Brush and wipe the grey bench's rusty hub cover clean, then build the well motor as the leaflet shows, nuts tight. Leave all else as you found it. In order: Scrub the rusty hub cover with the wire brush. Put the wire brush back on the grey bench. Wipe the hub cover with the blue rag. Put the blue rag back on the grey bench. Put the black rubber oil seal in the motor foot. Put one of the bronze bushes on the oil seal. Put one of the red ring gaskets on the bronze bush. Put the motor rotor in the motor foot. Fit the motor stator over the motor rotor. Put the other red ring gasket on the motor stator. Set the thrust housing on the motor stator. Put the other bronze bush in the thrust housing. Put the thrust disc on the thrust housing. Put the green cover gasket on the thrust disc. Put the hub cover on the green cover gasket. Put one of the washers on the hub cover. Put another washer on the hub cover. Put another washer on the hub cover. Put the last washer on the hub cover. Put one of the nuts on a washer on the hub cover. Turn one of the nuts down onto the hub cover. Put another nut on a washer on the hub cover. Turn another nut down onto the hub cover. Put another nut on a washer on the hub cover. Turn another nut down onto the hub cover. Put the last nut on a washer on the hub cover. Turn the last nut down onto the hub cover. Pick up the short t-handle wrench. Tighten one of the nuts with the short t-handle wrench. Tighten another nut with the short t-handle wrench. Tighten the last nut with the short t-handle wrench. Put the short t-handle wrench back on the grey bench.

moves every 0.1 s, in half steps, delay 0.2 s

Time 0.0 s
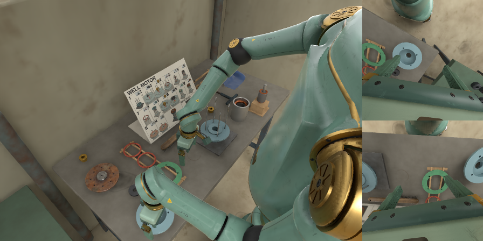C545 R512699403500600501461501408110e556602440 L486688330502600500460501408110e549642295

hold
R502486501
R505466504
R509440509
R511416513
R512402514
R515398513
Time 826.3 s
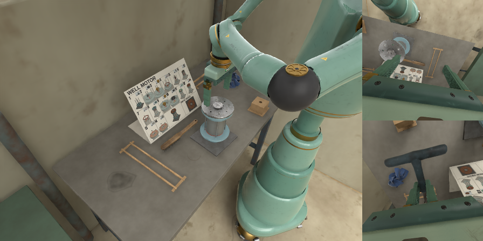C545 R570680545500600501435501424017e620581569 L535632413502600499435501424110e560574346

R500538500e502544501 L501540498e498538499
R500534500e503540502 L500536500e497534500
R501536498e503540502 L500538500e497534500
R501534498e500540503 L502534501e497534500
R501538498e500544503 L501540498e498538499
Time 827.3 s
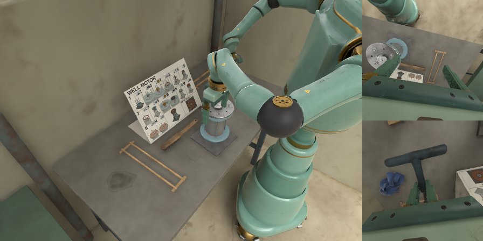C545 R570701545500600501435501424017e621604570 L535654413502600499435501424110e559593346

R501502498
hold
hold
hold
R500502500
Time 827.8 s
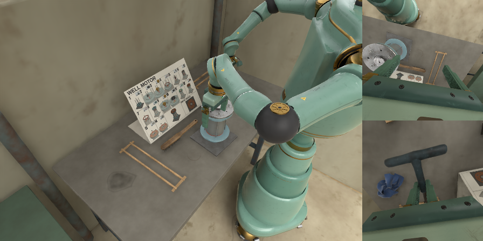C545 R570704545500600501435501424017e622607571 L535656413502600499435501424110e559595345

R500514500
R500528500
R501550498
R502564501
R502572501
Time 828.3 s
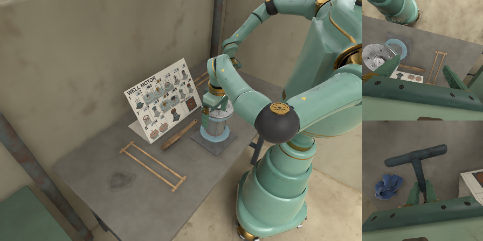C545 R570710545500600501435501424017e620610569 L535656413502600499435501424110e559595345

R500572503
R500570503
R500564503502498501500
R502550501
R500538500
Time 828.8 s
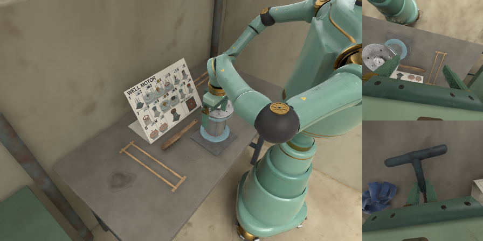C545 R570729546500600501435501424017e616622562 L535656413502600499435501424110e559595345

R500524500
R503518500
R500508500
R501504498
hold
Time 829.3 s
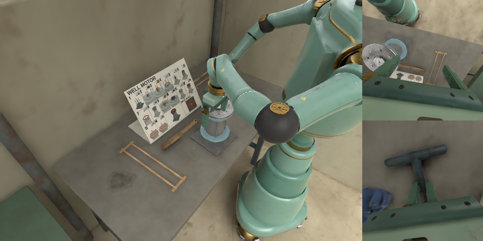C545 R570736546500600501436501424017e615627558 L535656413502600499435501424110e559595345

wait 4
R500498503
hold
hold
hold
R500498500500500500528
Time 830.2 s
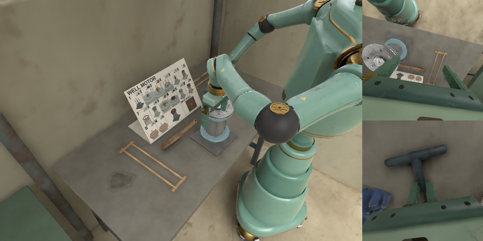C545 R570736546500600501436501424017e615627558 L535656413502600499435501424110e559595345

hold
hold
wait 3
R501496498
R503488500
R502480501500500500504
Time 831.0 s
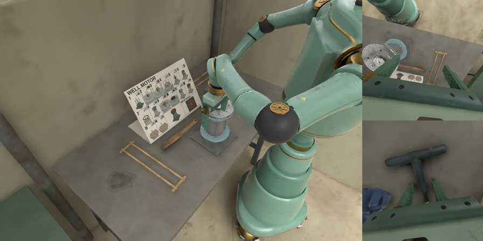C545 R570736546500600501436501424045e615627558 L535656413502600499435501424110e559595345

R500472500
R498458499500500500507 L504498495
R500444500 L506498485
R504434495500500500507 L512498469
R513434492 L517500456
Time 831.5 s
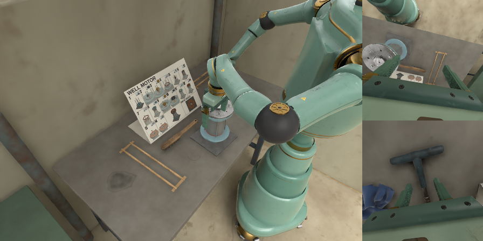C545 R570728546499600502436501423055e617621563 L536656413502600499435501424110e560595344

R527436487500500500507 L519502447
R543436482 L518502444
R555436476500500497508 L519500447
R559438474 L519498447
R560440472498500499507 L519498447
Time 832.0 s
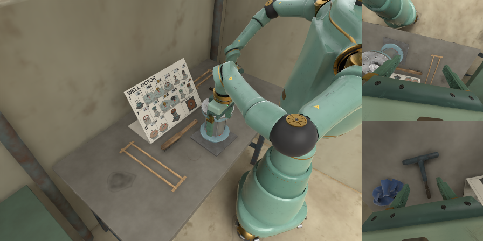C545 R576711543499600502436501424077e625609572 L540656400501600500435501424110e568595333

R560440472 L519500447
R560438472498500499508 L519500447
R560438472 L519500447
R561438470501500498507 L519500447
R560438472 L519500447
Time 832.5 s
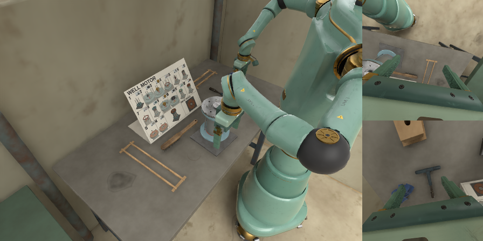C545 R591695536499600501436500424092e638601578 L544656387501600500435501424110e579594322

R560438472500502497507 L519500447
R560440475 L520500448
R554446477500500497504 L519500454
R540458482 L514500463
R524474488 L508500476
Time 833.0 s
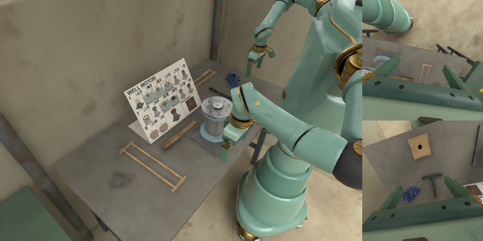C545 R606679529500600502435501424110e651596580 L549657373501600500435501424110e592593314

hold
hold
R500500500
hold
hold
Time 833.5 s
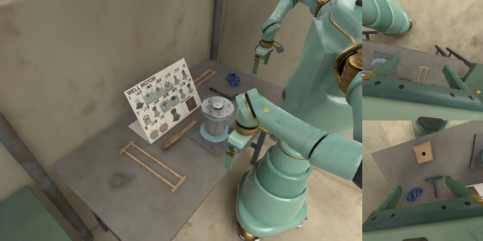C545 R610674527500600502435501424110e653595580 L551657369502600499435501424110e595592313

hold
hold
hold
hold
hold
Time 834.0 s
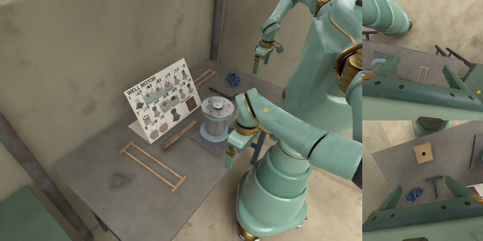C545 R610674527501600502435502424110e653595580 L551657369502600499435501424110e595592313

hold
hold
hold
hold
hold
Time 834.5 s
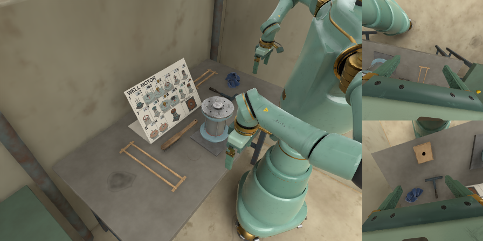C545 R610674527501600502435502424110e653595580 L551657369502600499435501424110e595592313

done
